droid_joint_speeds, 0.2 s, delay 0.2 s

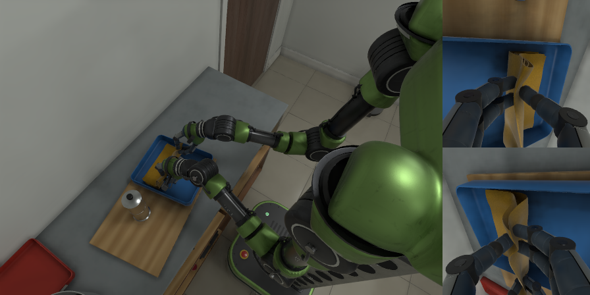R joints -27 3 100 -9 -34 -156, 582 47 92, 39 34 -86, -88 -14 -45, 0, tips 0 -11 145, 12 4 147, -12 5 147. L joints -13 -8 112 -31 -43 -148, 558 173 89, 45 8 -89, 88 13 45, 0, tips 0 12 145, 12 -7 148, -12 -5 147. Torso joints 606. Base. Camera 183 422 978, 26 -45 -85, -84 -55 4

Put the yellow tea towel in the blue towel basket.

[-0.05, -0.15, -0.01, -0.20, 0.20, 0.21, 1.00, 0.000, 0.000, 0.000, 0.000, 0.000, 0.000, 0.000, 0.000, 0.000, -0.08, -0.17, -0.02, -0.24, 0.14, 0.28, 1.00, 0.000, 0.000, 0.000, 0.000, 0.000, 0.000, 0.000, 0.000, 0.000, 0.000, 0.000, 0.000, 0.00]
